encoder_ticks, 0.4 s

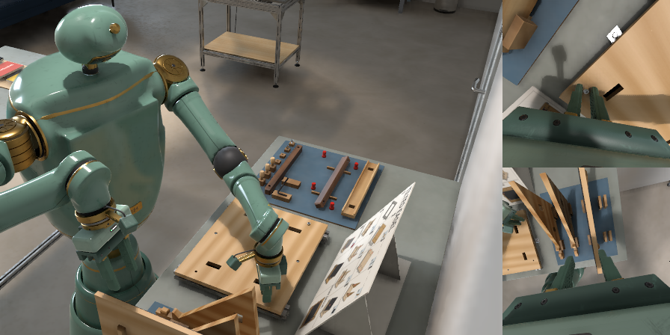R joints 97 59 -71 112 129 -120 78, 472 -279 314, 26 5 -97, 27 -96 2, 45. L joints 62 -3 -45 49 74 -119 -59, 569 52 50, 0 1 -100, -71 70 0, 16. Torso joints 381. Base. Camera 1084 -680 1037, -51 65 -56, 78 63 2
3147,2716,1242,3320,3518,679,2932,45,2750,2011,1537,2610,2895,698,1374,16,381,0,0,2048

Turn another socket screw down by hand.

3147,2716,1242,3320,3518,679,2932,45,2742,1999,1570,2604,2870,686,1694,16,381,0,0,2048
